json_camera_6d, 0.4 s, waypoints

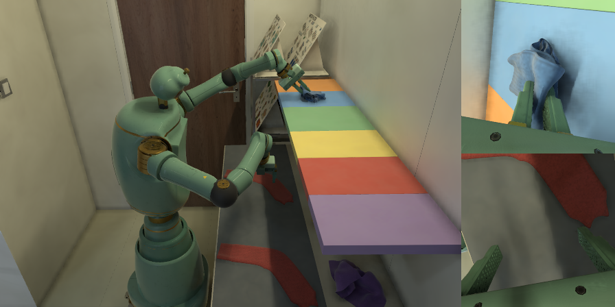R 126 110 1424, 5 72 69, 100 0 -7, 100. L 336 -277 1509, 74 60 31, -67 64 37, 13. Base. Camera 1767, -3 -87 -49
{"right": {"position": [0.126, 0.110, 1.424], "rotation": [0.050, -0.693, 0.720, 0.997, -0.005, -0.074], "gripper": 0.100}, "left": {"position": [0.336, -0.277, 1.509], "rotation": [-0.025, 0.483, -0.875, -0.674, 0.638, 0.372], "gripper": 0.013}, "base": [0.000, 0.000, 0.000]}

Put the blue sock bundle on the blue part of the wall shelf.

{"right": {"position": [0.126, 0.110, 1.424], "rotation": [0.050, -0.692, 0.720, 0.997, -0.005, -0.074], "gripper": 0.100}, "left": {"position": [0.334, -0.270, 1.513], "rotation": [-0.025, 0.483, -0.875, -0.680, 0.633, 0.369], "gripper": 0.007}, "base": [0.000, 0.000, 0.000]}
